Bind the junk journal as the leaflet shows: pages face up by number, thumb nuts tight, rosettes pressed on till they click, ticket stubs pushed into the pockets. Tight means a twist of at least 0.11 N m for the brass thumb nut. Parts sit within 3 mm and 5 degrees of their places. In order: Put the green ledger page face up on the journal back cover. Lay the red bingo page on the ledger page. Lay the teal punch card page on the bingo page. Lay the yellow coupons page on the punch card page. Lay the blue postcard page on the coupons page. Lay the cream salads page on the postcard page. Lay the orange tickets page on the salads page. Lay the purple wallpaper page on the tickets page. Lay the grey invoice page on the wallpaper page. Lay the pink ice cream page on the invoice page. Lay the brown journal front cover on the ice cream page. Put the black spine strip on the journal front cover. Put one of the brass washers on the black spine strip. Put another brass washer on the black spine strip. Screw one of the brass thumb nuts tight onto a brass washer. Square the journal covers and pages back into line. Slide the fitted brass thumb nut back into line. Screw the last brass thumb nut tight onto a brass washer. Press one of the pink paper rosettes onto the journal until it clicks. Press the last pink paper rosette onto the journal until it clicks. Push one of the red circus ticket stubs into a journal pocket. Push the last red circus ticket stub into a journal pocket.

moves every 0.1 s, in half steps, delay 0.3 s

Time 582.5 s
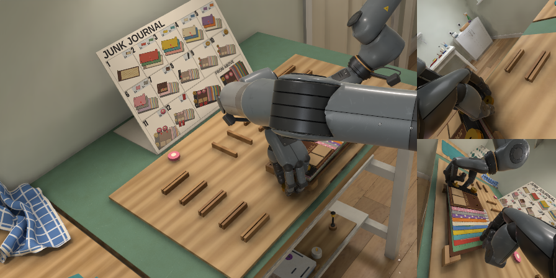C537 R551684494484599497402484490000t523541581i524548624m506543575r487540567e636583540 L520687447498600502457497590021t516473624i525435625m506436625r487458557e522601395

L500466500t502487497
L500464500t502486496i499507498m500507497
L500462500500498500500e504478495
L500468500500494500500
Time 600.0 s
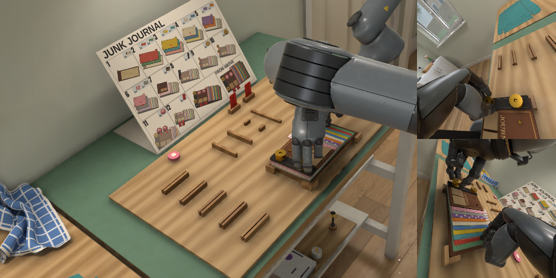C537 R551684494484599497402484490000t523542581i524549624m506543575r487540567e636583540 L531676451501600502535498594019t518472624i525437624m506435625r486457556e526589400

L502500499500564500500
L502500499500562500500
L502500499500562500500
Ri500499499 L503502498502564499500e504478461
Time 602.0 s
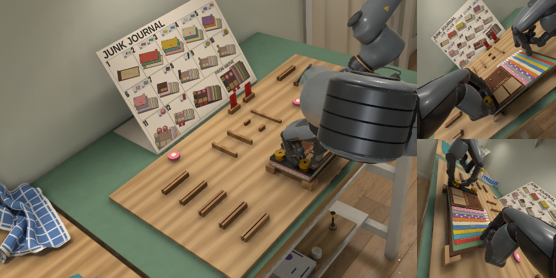C537 R551684494484599497402484490000t523542581i524549625m506543575r487540567e636583540 L529676451501600498565498424018t519471624i525438624m506435625r486457556e533582359

Lt499494498i500499500m500501499r500502504
Lt498505500i501492501m500494500r500503509
Lt498509500i501489500m500491500r500501507
Li501491500r500500506
Lr500500503
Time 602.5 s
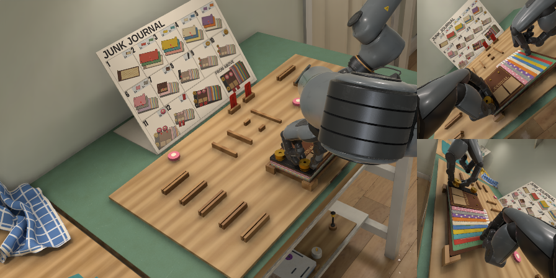C537 R551684494484599497402484490000t523542581i524549624m506543575r487540567e636583540 L529676451501600498565498424024t518473623i525433625m506433624r487460562e533582359

hold
hold
hold
hold
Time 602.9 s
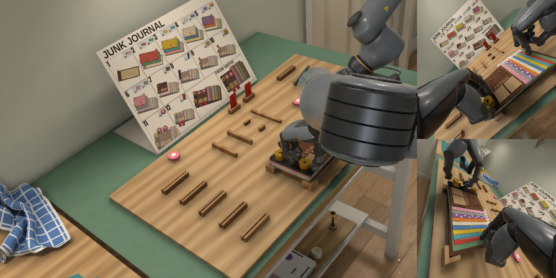C537 R551684494484599497402484490000t523542581i524549624m506543575r487540567e636583540 L529676451501600498565498424037t517480623i526427624m506426625r487460567e533582358

L501500502502478499500
L500500500499452498500
L499500503499424498500e480486577
L498502504500404500500
L497502502498394501500
L500500500498392501500e487506608
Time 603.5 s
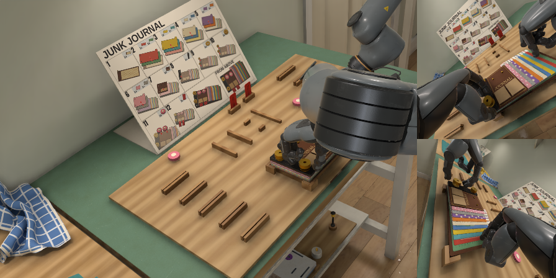C537 R551684494484599498402484490000t523542581i524549624m506543575r487540567e636583540 L529676450503600499582497442038t517480623i526427624m506426625r487460567e531581367

L500500500498392501500
L499502498498392501500
L499502498500392500500
L499502498500394500500e494530548
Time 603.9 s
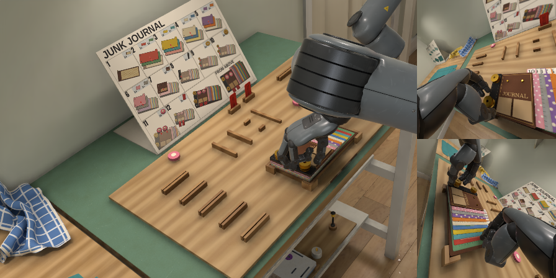C537 R551684494484599497402484490000t523542581i524549624m506543575r487540567e636583540 L530676450502600501599497517038t517480623i526427624m506426625r487460567e528582389

L500500500499394498500
L500500500499394498500
L499502498500394500500
L499502498500394500500e490528492
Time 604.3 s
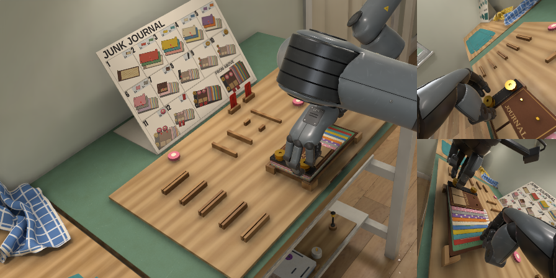C537 R551684494484599497402484490000t523542581i524549624m506543575r487540567e636583540 L531676451500600503556498583038t517480623i526426624m506426625r487460567e526589399

L499500498500394500500
L499500498502394499500
L498502497502394499500
L498502497502394499500
